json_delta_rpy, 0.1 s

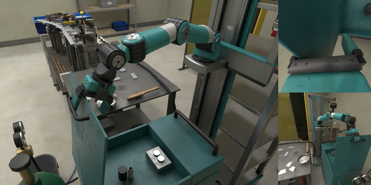R 935 90 441, 50 -1 -86, -86 1 -50, 93. Camera 1040 620 851, -40 -73 -56, -88 48 1

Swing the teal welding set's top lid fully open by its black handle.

{"arm": {"grip": 1.00}}
